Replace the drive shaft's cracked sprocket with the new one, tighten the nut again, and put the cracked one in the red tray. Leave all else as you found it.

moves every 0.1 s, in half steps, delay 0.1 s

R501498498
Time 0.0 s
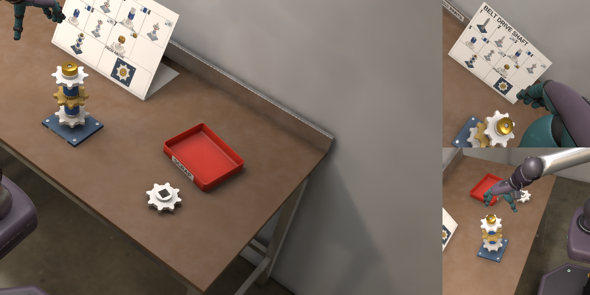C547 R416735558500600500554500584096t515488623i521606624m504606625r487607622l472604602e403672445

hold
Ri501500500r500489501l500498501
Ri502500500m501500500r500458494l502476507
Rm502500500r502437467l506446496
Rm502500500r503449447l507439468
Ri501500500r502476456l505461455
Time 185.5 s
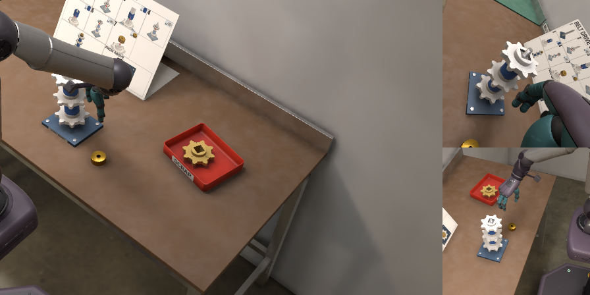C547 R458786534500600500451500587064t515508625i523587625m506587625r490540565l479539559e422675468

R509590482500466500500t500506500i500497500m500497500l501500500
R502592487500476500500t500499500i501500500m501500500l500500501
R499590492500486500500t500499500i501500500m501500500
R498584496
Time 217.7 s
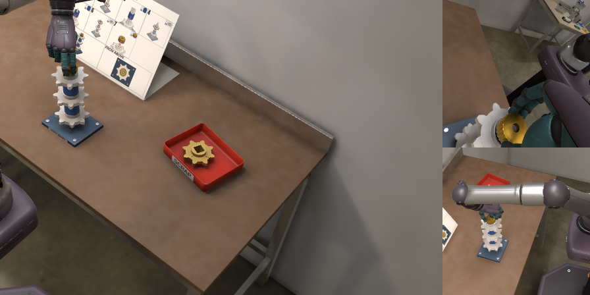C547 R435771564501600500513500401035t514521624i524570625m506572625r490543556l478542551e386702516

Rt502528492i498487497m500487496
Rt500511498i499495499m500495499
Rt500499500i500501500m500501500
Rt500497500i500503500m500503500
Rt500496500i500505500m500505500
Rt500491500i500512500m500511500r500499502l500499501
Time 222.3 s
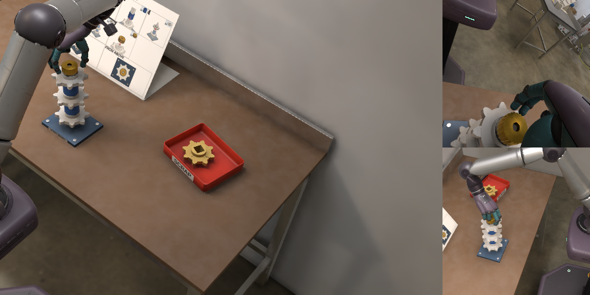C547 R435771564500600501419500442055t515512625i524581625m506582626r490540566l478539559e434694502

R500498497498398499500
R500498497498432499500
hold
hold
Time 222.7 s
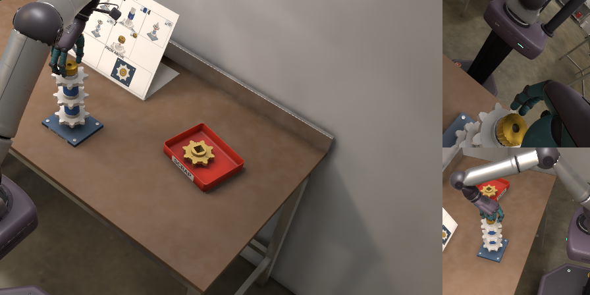C547 R435771564499600500453500412055t515512625i524581625m506582626r490540566l478539559e431697506

Rt500505500i500495500m500495500
hold
Ri500495500m500494500
Rt500504500i500495500m500494500
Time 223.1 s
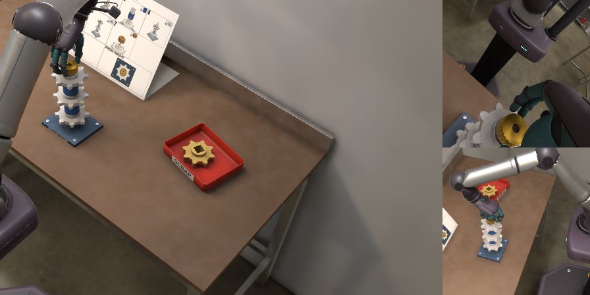C547 R435771564500600500453500412046t515516625i524577625m506577626r490540566l478539559e431697507

Rt500504500i500495500m500494500
Rt500504500i500495500m500494500
Rt500500499i500495500m500499500
Rt500504499i499498500m500497499
Rt501518496i499493498m500491496r500500498l501500499
Rt502527493i498489497m500487495r500500497l501500497
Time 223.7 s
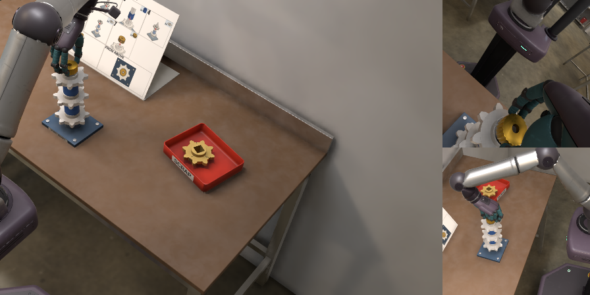C547 R435771564500600500453500412039t515518624i524572626m506572626r490540566l478539559e431697507

Rt502525494
Ri499488497m500487496r500500497
Rt503528493i498487497m500486496r500500497l500500498
Rl500500498
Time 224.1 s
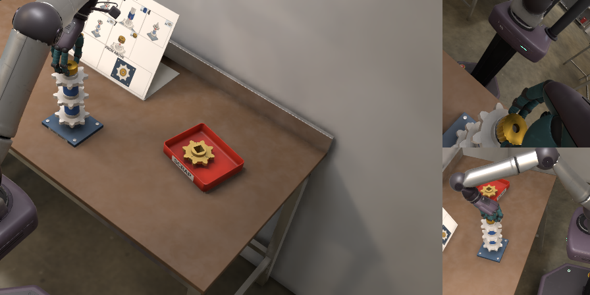C547 R435771564500600500453500412036t515520624i524571625m506572625r490540561l479540555e431697507

Ri498487497m499486495r500500497l500501498
Rt503529492i498486497m499485495l500501498
Rt503532490i498484496m499483494r500501497l500501498
Rt503534489i498483495m500482493l500501498
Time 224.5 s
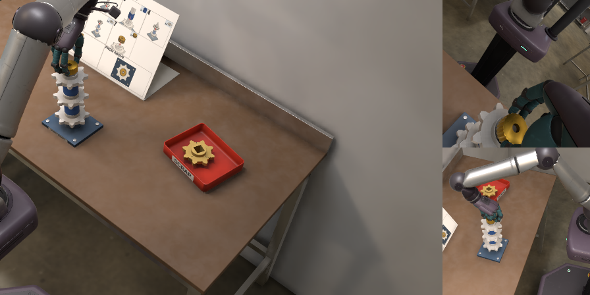C547 R435771564500600500453500412036t515520624i524571625m505571625r490541558l478541553e431697507

R500498497500510500500r500501498l500501498
R498498499500534500500t503532490i498485496m500484494
R500498500500558500500t503526493i498488497m500487496r500501498l500501499
R500500500500574500500t502524494i498489497
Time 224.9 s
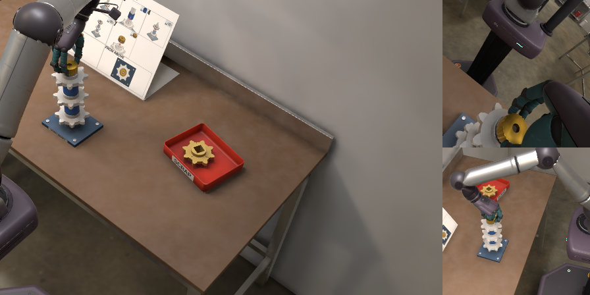C547 R435771564500600500436500423036t515521624i524571625m505572625r490542556l478542551e432697506

R501500498500580500500r499501499
R501500498500582500500t502527492i498486496m500485495r499501500
R501500498500582500500t502530491i498485496m500484494
R502500497502582501500t503533489i497483495m500482493r500501500
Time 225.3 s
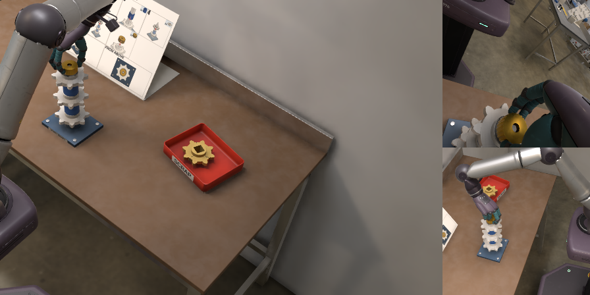C547 R435771564500600499411500454036t516521624i525571625m506572626r490542556l478542551e434693500

R502498497503582500500e488464453
R502498497501582498500
R501498498500582500500t502533489
R501498498500582500500
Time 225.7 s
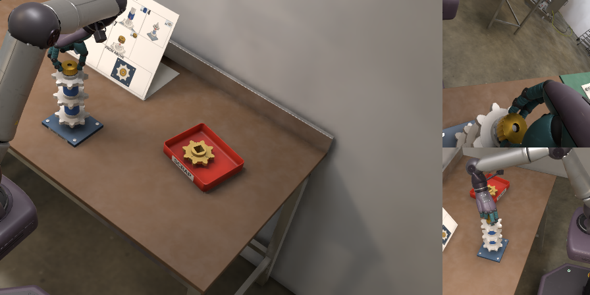C547 R434771564500600499400500506036t516521624i524571625m506572625r490543556l478542551e431687492

R501498498502582501500
R501498498503582500500
R503500500501584498500
R503498500501582498500
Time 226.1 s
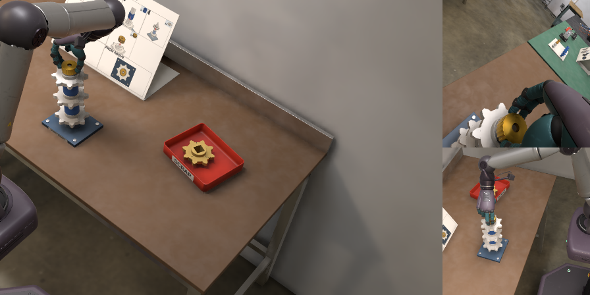C547 R434771564500600500411500546036t516521624i524571625m506571625r490543556l478542551e426681484

R501498498501582498500
R502498497501582498500
R502498497501582498500
R504498498500582500500
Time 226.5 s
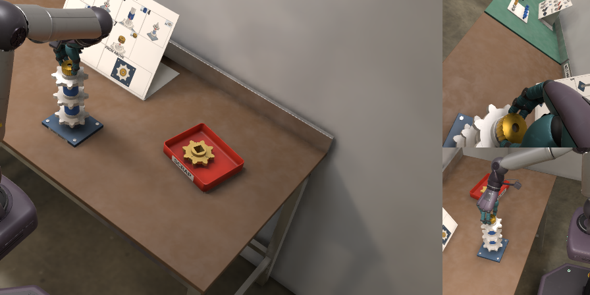C547 R434771564500600499447500585036t516521624i524571625m506571625r490543556l478542551e419677475

R504498498500582500500
R504498495501582498500
R504498495501580498500
R504500495501578498500
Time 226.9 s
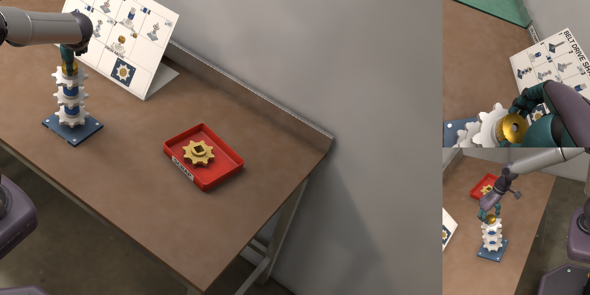C547 R434771564500600499491501600036t516521624i524571625m506572625r490543556l478542551e411674468

R504500495500576500500
R504500495501572498500t500532489
R501500496501568498500
R502500494498566499500
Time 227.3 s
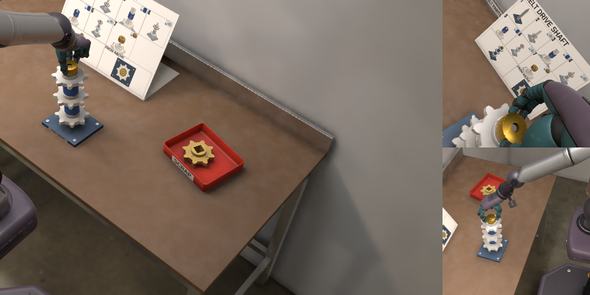C547 R434771565499600500532500595036t516521624i524571625m506572625r490543556l478542551e405673466

R504500495498566499500
R504500495498568499500
R504500495500574497500e451506528
R504500495500578497500
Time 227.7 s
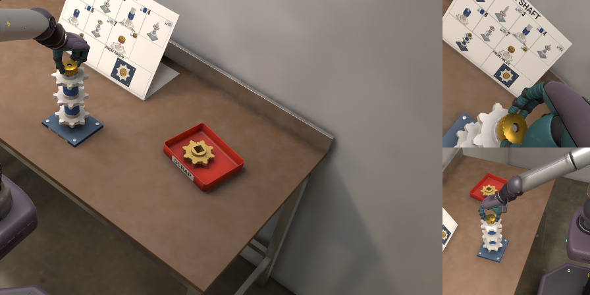C547 R434771565499600501562501579036t516521624i524571625m506572625r490543556l478542551e399673468

R504500495498582496500
R504500495497584498500
R504500495498584499500
R504500495498582499500
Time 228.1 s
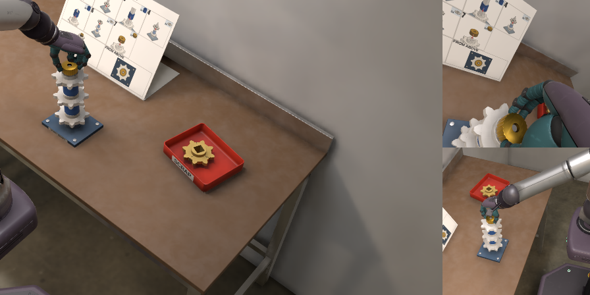C547 R435771565499600500591500542036t516521624i524571625m506571625r490543556l478542551e391676475

R502500494498582499500
R502500494498582499500
R502500494498582499500
R500500493498582499500
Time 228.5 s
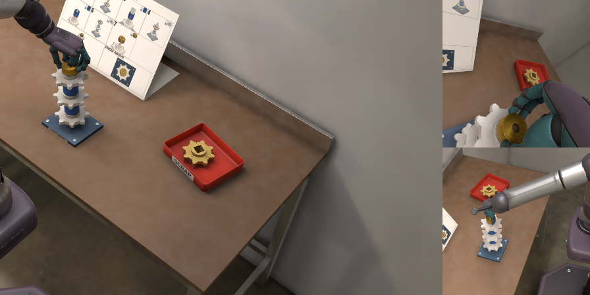C547 R435771565500600501600500496036t515521624i524571625m506571625r490543556l478542551e384681486

R500500493499582502500
R500500493499582502500
R500500493499584502500
R500500493497582500500
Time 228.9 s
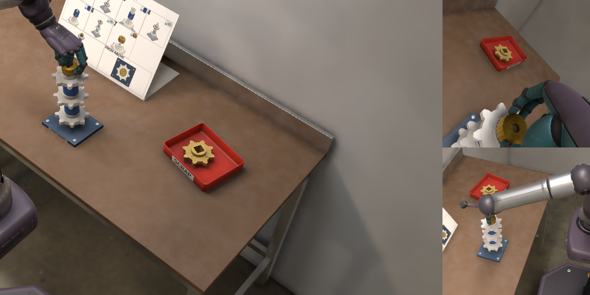C547 R435771564500600501587500451036t515520624i524571625m506571625r490543556l478542551e380688497

R499500494499582502500
R499500494499582502500
R499500494499582502500t500533489m500484494
R499500494499582502500
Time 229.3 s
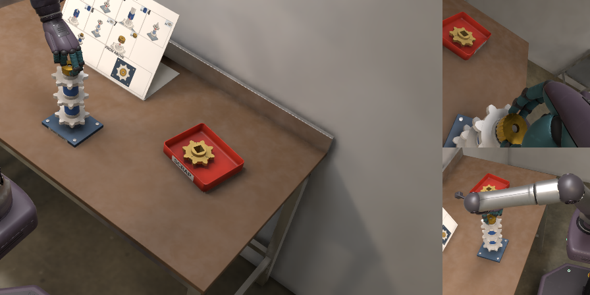C547 R435771564501600501555500417036t515520624i524570625m506571625r490543556l478542551e382696508

R499500494499582502500
R499502494499574502500
R499502494499550502500
R498502496500526503500
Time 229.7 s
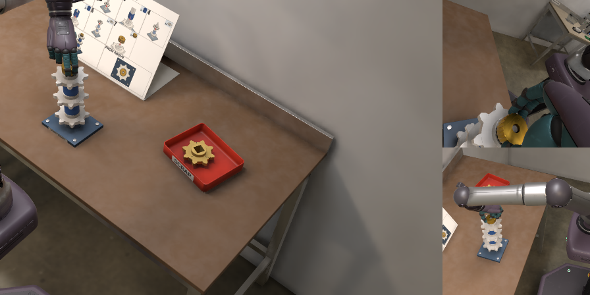C547 R435771564501600500515500401036t513520624i524570625m506571625r490543556l478542551e386701515

Rt504534489
R498500496
hold
Rt503531491i498486496m500485495
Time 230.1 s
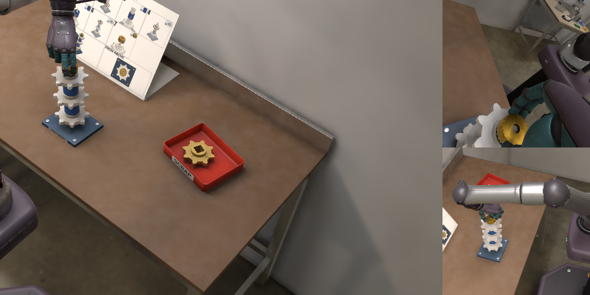C547 R435771564501600500512500401036t514520624i524570625m506571625r490543556l478542551e387702516

Rt501514497i499494498m500493498
Rt500499500i500501500m500501500
Rt500498500i500503500m500503500
Rt499496500i500504500m500505500
Rt500492500i500510500m500510500r500499502l500499501
Rm500508500r500499504l501498505
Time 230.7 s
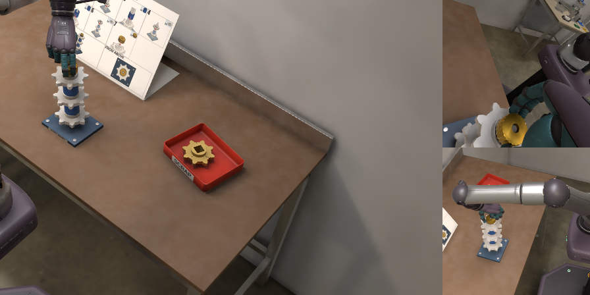C547 R435772564500600500512500401047t514515624i524576625m506577625r490543556l478542551e387702516

Rt501497500i500506500m500504500r500497505l500498503
R502500497500498500500r500499506l501498505
R500500497500474500500l500500503
R500498497500438500500r500501503
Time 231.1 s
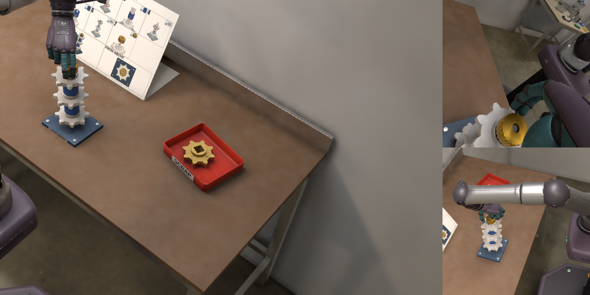C547 R435772564500600500516500401055t515512624i524581625m506581625r490541563l478539557e387701515

R498496496500406500500r500500502l500500502
R500496497500390500500
R501496496500386500500r500499501
R502496497498384499500r500499501l501500501
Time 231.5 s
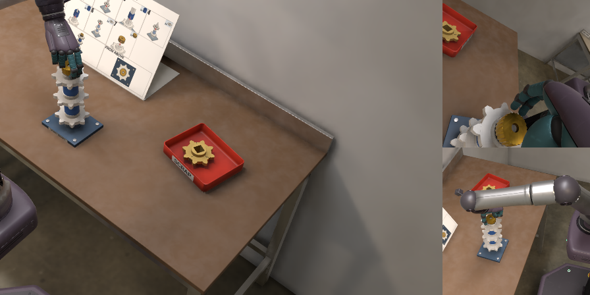C547 R435772564499600500566501425055t515512624i524581625m506581625r490541565l478539559e381693505

R500496497500384497500r500500501
R500498497501382498500
R497500498501382498500
R498500496500382500500
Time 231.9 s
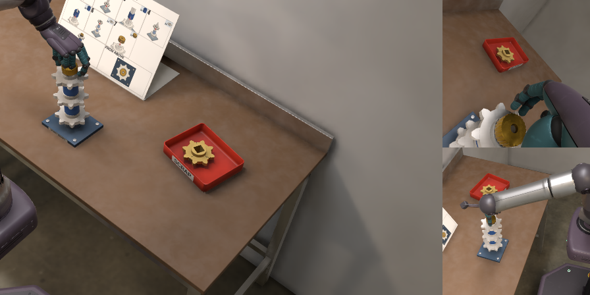C547 R435771564500600500598500482055t515512624i524582625m506581625r490540566l479540559e382683489

R500498497500384500500
R500498497500384500500
R500498497503386500500
R498500496503388500500
